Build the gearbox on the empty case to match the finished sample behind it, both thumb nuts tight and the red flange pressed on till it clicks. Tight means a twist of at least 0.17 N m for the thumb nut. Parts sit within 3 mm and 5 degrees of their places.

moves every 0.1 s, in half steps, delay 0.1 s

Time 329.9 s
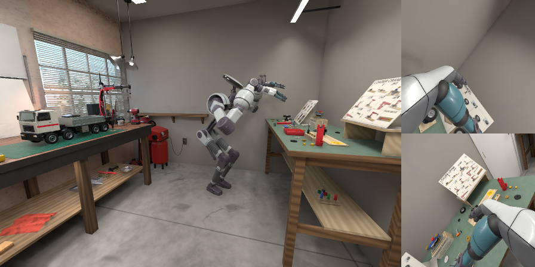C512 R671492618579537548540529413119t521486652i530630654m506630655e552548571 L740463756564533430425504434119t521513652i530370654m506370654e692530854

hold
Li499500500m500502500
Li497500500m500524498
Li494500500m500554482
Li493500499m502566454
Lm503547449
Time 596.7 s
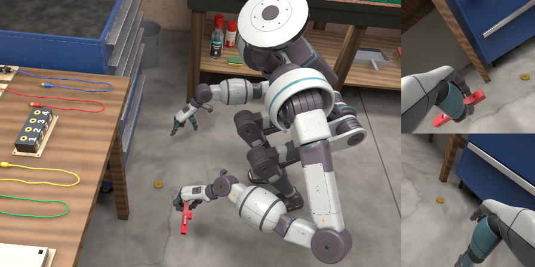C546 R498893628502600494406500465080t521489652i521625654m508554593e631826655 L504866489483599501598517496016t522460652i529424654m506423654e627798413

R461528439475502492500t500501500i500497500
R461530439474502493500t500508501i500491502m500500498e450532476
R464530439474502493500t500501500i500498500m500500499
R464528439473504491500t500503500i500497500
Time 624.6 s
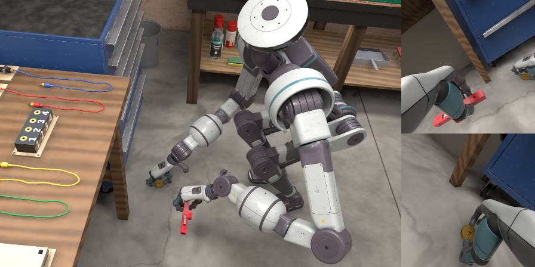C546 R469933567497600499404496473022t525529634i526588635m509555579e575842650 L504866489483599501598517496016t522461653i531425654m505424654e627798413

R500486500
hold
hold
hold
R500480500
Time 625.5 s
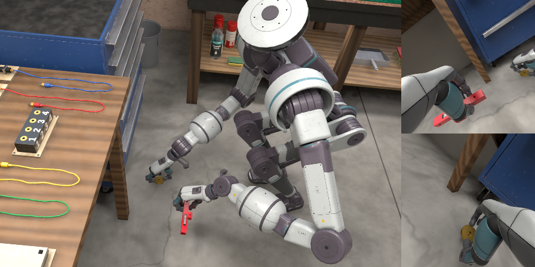C546 R469924567496600499404496473022t525528634i526588635m509555579e576841653 L504866489483599501598517496016t522461653i531425654m505424654e627798413

R505450506500498500500e498488530
R508440514500496503500e504484537
R513430520498496504500e511480545
R515426522498496504500
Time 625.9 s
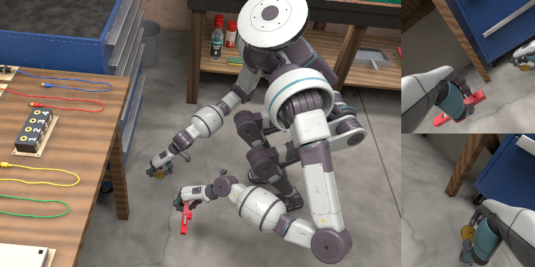C546 R470912569495600498404495471022t525528634i526588635m509555579e576839659 L504866489483599501598517496016t522461653i531425654m505424654e627798413

R516426523498496504500
R517426525498496504500
R517426525499494506500
R517426525499494506500e506470552
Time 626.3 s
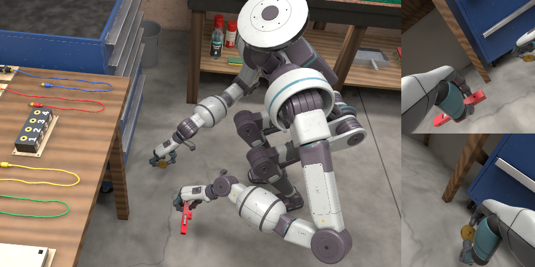C546 R474897574492600497405491469022t525528634i526588635m509555579e579834669 L504866489483599501598517496016t522461653i531425654m505424654e627798413

R516426523498496504500e503468552
R516426523498496504500e504466550
R516426523498496504500e503466549
R517426525498496504500
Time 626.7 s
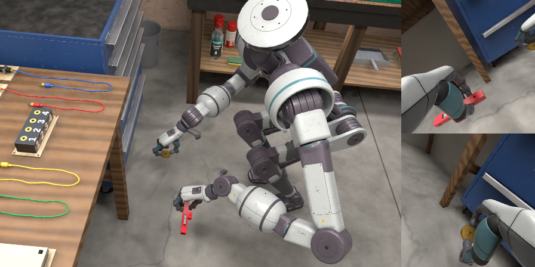C546 R477882578488599495407487465022t525528634i526588635m509555579e581827679 L504866489483599501598517496016t522461653i531425654m505424654e627798413

R516428523498496504500
R513438520498496504500
R511450517500496503500
R508472509
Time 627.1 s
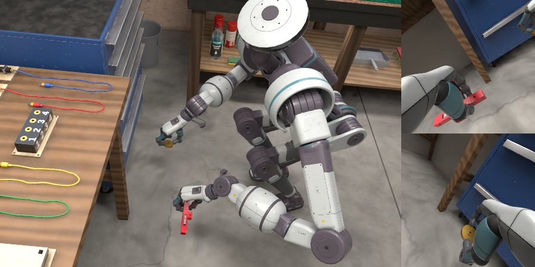C546 R480868583485599494409483463022t525528634i526588635m509555579e582820688 L504866489483599501598517496016t522461653i531425654m505424654e627798413

Rt502517494i502484495m500501500
R500500500500500500500
hold
hold
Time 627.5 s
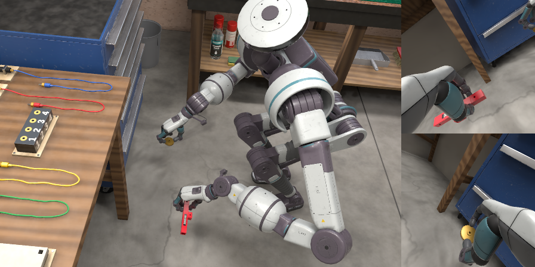C546 R481866584484599494409483462023t525529634i525588636m509556579e582818690 L504866489483599501598517496016t522461653i531425654m505424654e627798413

B499504504
B498512510
B497521518
B495528524
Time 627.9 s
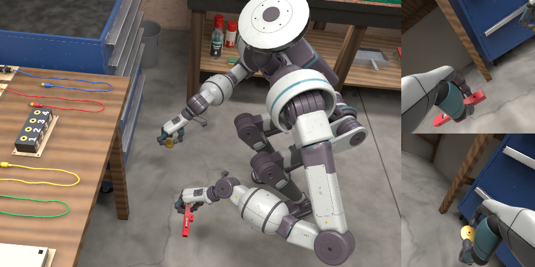C546 R481866579484599493410483461023t525529634i525588636m509556579e581818688 L507866485483599501599517497016t522461653i531425654m505424654e629798411

B494532527
B494532527
B495530525
B496525522
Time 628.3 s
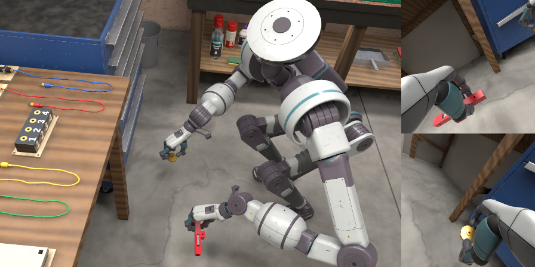C546 R486866555485599492413483454023t525529634i525588636m509556579e578818673 L519866464483599500598517505016t522461653i531425654m505424654e645798400

B497518516
B498509508
hold
hold
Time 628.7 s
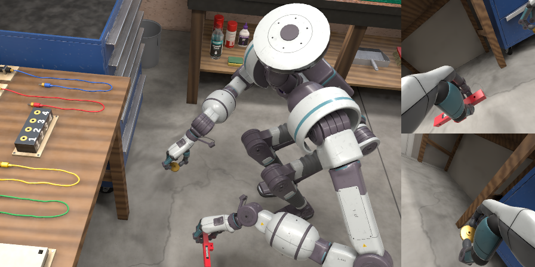C546 R489865544485599492415483451023t525529634i525588636m509556579e576818663 L525866453483599499598517509016t522461653i531425654m505424654e656798393

hold
hold
hold
R500496500 L500496500
R500490500e514502492 L500490500e511504514
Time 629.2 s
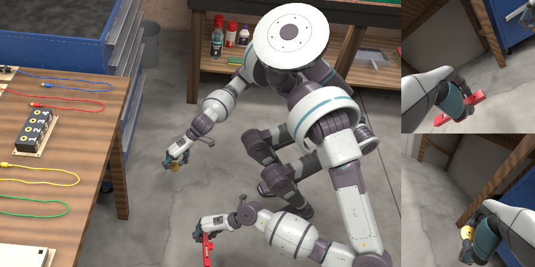C546 R489866544485599492415483451023t525529634i525588636m509556579e576818663 L525866454483599499598517509016t522461653i531425654m505424654e656798394

R500480500t500516493e522498485 L500480500e519502523
R502470499e523490484 L501470502e520496525
R500460500e518482488 L500460500e518486522
R500450500e516476487 L500450500e516480520
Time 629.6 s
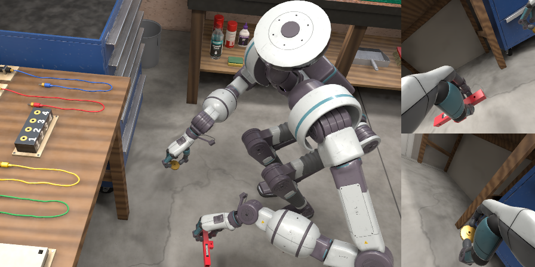C546 R489862544485599492415483451023t525529634i525588636m509556579e579817661 L525862454483599499598517509016t522461653i531425654m505424654e659798397

R500440500e514472489 L500442500e515474519
R497438500e511468488 L499440498498500501500e512472518
R497446500e510466490 L499446498e511470517
R499454498e511464491 L500452500e510468515
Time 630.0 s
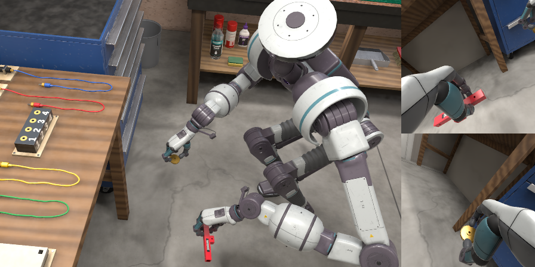C546 R489851544485599492415483451023t525529633i525588636m509556579e582812659 L525851453483598499598517508016t522461653i531425654m505424654e662793401

R500456500501500502500e512462493 L498454501e508468517
R500452500e512460493 L498452501e508466517
R500452500e511458494 L500452500e508464514
R500452500e509458492 L500452500e508462514
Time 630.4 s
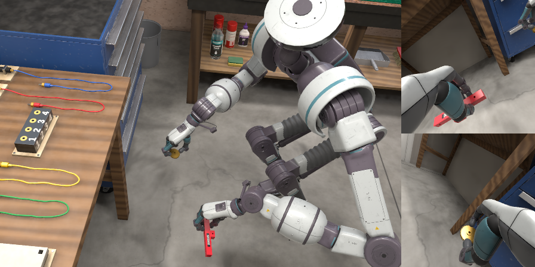C546 R489841544484598492415483451023t525529633i525588636m509556579e584804657 L525841454483598499598518508016t522461653i531425654m505424654e663786404

R500454500e511458494 L500456500e507462515
R500454500e511458494 L500454500e507462515
R500454500e511458494 L500452500e508462514
R500456500e511458494 L500454500e507462515
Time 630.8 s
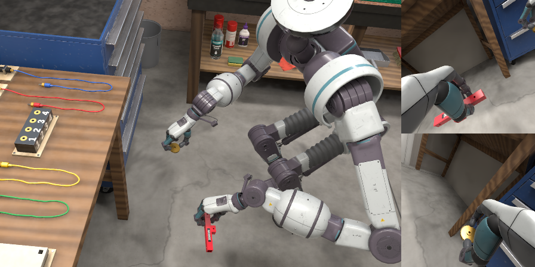C546 R489831544484598492415483451023t525529633i525588636m509556579e586795655 L525832453483598499598518508016t522461653i531425654m505424654e665778407

R500454500e508456494 L500456500e507462515
R500454500e508456494 L500456500e507462515
R500454500e508458494 L500454500e506462513
R500456500e508460494 L500456500e506462513
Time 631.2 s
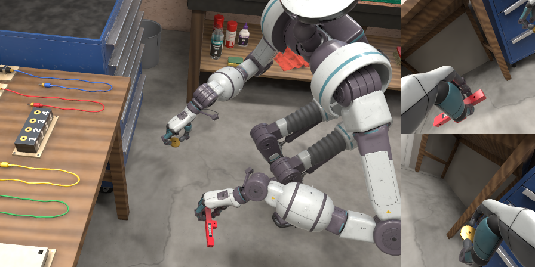C546 R489822544484598492415483451023t525529633i525588636m509556579e587787654 L525822453482598499598518508016t522461653i531425654m505424654e666770410

R500454500e508460494 L500454500e506464513
R500458500e508460494 L500456500e506464513
R500456500e508460494 L500456500e506464513
R500456500e509460492 L500456500e506464513
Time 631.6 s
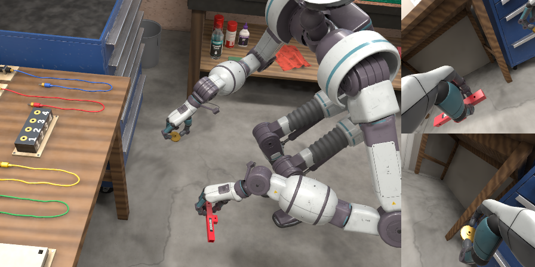C546 R489813544485598492415483451023t525529633i525588636m509556579e589778652 L525813453483598499598518508016t522461653i531425654m505424654e667763413

R500456500e509460492 L501456502e507466515
R503460500e509462492 L501460502e507468518
R501464502e511464491 L501464502e507470518
R501472502499500498500t500516494i503483492e512468490 L502472499e507474518
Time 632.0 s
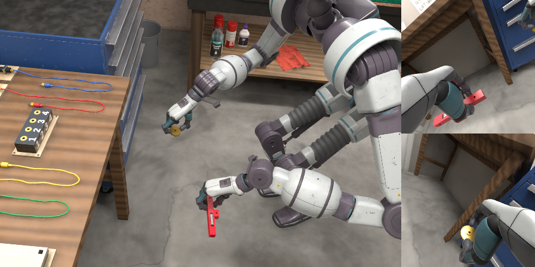C546 R489805544485598492415483451023t525529633i525588636m509556579e591770651 L525805454483598499598517508016t522461653i531425654m505424654e668756416

R502482499e511480491 L502482499e507486518
Re509492492 Le505498516
hold
L500496500
